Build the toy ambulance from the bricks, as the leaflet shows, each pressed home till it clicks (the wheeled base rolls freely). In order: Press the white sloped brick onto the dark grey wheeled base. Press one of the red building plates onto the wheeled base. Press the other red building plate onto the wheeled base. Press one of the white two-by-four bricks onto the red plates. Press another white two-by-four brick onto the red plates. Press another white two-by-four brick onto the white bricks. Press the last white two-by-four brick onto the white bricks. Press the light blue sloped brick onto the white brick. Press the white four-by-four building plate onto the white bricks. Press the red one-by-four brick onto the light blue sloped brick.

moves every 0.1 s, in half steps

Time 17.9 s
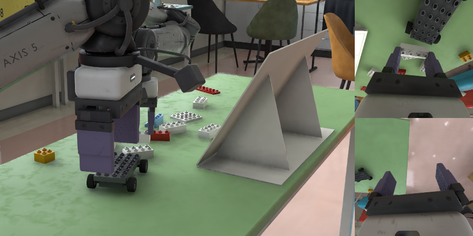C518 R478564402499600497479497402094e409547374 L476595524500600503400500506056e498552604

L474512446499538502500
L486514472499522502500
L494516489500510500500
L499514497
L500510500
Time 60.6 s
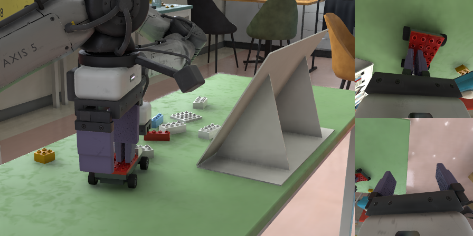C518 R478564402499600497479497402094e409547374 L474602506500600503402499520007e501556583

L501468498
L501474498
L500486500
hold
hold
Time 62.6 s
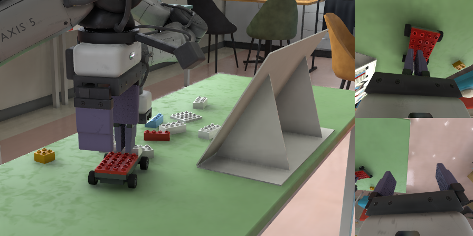C518 R478556402499600497479497402094e409539374 L474597506500600503402499520007e501549583

R500460500e500460500 Le488478503
R500458500e500458500 Le488476503
R500456500e500456500 Le488474501
R500456500e500458500 Le488474501
R500458500e500458500 Le488474501
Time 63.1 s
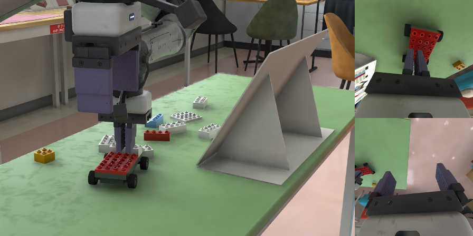C518 R478545402499600497479497402094e409528374 L474597506500600503402499520007e498542583

R500460500e500458500 Le489474500
R500462500e498460499 L500500500e489474500
R500466500e497464501 Le489476500
R500472500e499470502 L500498500e489480500
R500478500e500476500 Le494486499
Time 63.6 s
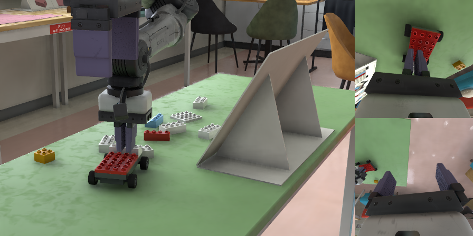C518 R478536402499600497479497402094e409519374 L474597506500600503402499520007e495536583

R500482500e500482500 Le496490498
R500486500e500488500
hold
hold
R500500500
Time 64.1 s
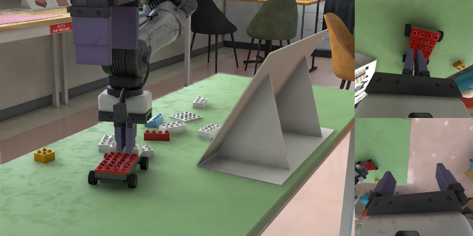C518 R478533402499600497479497402094e409516374 L474597506500600503402499520007e494534583

hold
hold
L497496507500506500500
L493496516500514500540
L490496533500530500540
L485498548500544500540
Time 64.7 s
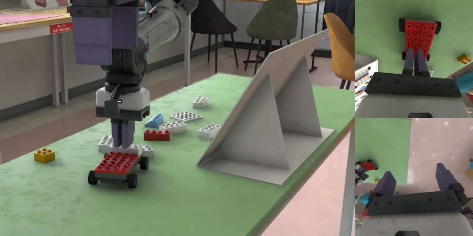C518 R478533402499600497479497402094e409516374 L472596511500600502406499534008e495533586

L479498565500556500540
L476500577500566500540
L476502581500570500540
L477502580500572500540
L480502579502572501536
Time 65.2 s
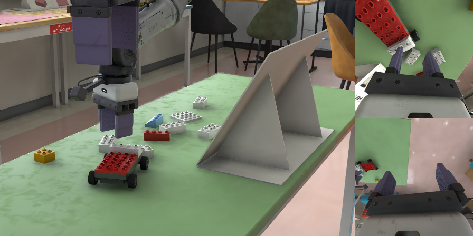C518 R478533402500600497479497402094e409516374 L466596530502600501443500582053e497524600

L480502579500572500500e509456544
L479508580500570500500e504460546
L478512578500566500500e482482560
L481520566502558501500e464504565
L483528552502548501500e466510555
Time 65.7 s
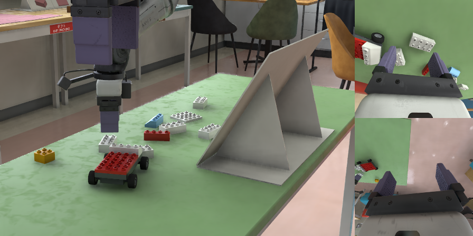C518 R478533402500600498479497402094e409516374 L461599548502600501493500600075e495518614

L490530533500532500500e470516533
L493530516500516500500e475520522
L496526505500506500500e481520507
L497524501
L500516500
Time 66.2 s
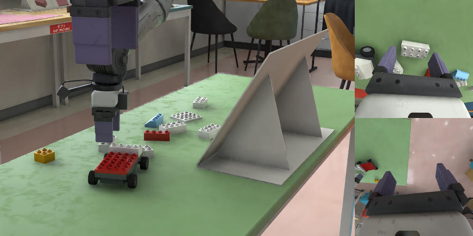C518 R478533402499600497479497402094e409516374 L459607552502600500509500600075e489522619

L502510501
hold
hold
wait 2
L497502501
L495502502
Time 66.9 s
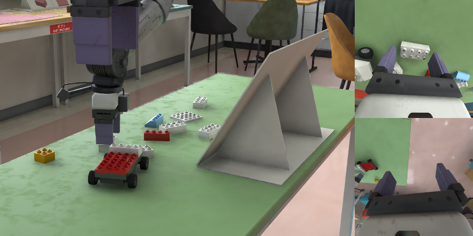C518 R478533402499600497479497402094e409516374 L459608553502600500509500600075e489523619

L497504503
L499504502
hold
hold
L500500500500498500471
hold
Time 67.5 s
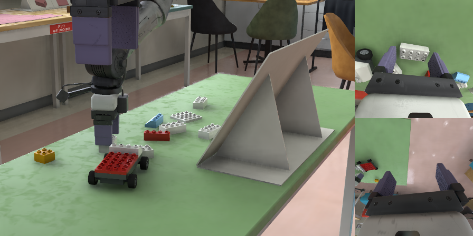C518 R478533402499600497479497402094e409516374 L459608553502600500509500600075e488523619

L500500500500500500500
hold
hold
hold
hold
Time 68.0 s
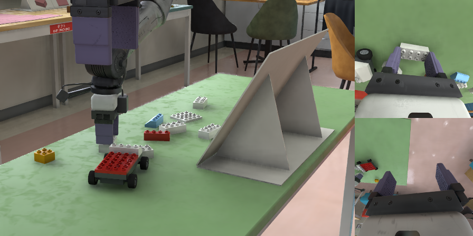C518 R478533402499600497479497402094e409516374 L459608553502600500509500600057e488523619

hold
hold
L500496500
L500490500
L500478500
L500470500
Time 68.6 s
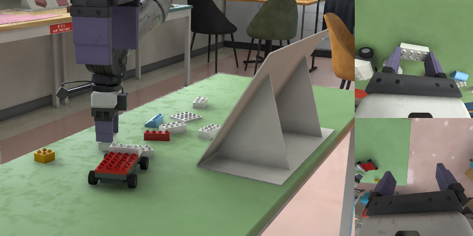C518 R478533402499600497479497402094e409516374 L459606553502600500509500600057e489522619

L502468501
L502472501
L500478500
L500488500
L500494500
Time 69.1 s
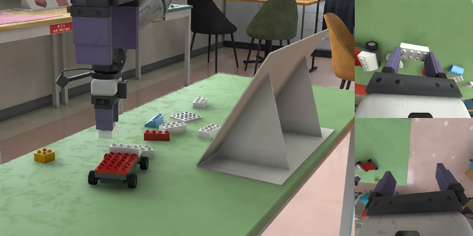C518 R478533402499600497479497402094e409516374 L459600553502600500509500600057e490519621

hold
hold
hold
L501492494500492500500
L505484485500482500500
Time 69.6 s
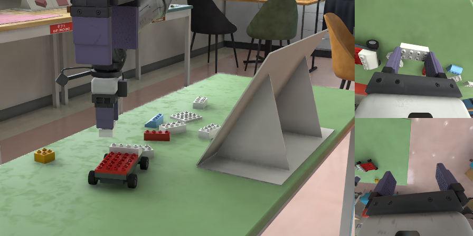C518 R478533402499600497479497402094e409516374 L459598552502600500505500600057e490519621

L510470469500468500500
L513462456500454500500
L516462441500442500500
L515472432500434500500
L518484431500430500500
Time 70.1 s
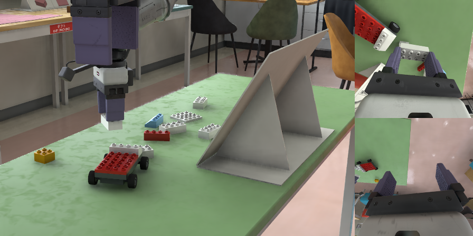C518 R478533402499600497479497402094e409516374 L463590539502600502458499591057e491523614

L519492434500428500500
L523496436500428500500
L523496434500428500500e500534447
L522498433500430500500
L518500436500434500500
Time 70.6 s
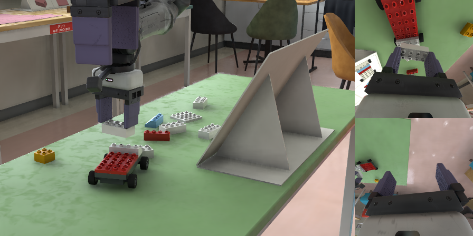C518 R478533402500600497479497402094e409516374 L469589522500600503412499547057e490533601

L512504448500444500500
L509508460501456498500
L509514475501472498500
L506516487498486499500
L502516496
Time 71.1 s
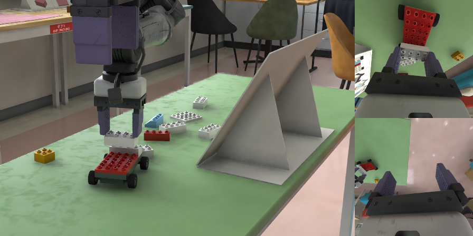C518 R478533402499600497479497402094e409516374 L471592514500600502402499519057e488540594

L500512500
hold
hold
hold
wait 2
L500508500
